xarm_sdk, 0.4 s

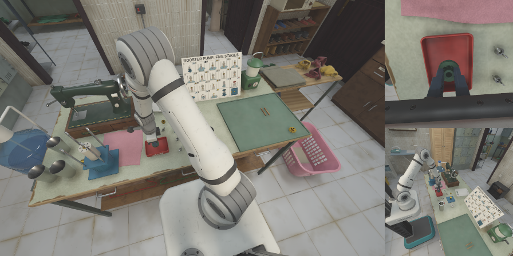R 467 202 69, 0 0 -100, 100 -4 0, 17. Base. Camera -6 129 801, 56 -17 -81, -30 -96 0
arm.set_servo_cartesian([466.5, 201.9, 68.5, 180.0, 0.0, 88.0])
arm.set_gripper_position(131)
base.move(0.0, 0.0, 0.0)

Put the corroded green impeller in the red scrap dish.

arm.set_servo_cartesian([466.2, 202.3, 47.7, 179.9, 0.0, 88.1])
arm.set_gripper_position(3)
base.move(0.1, 0.0, 0.0)
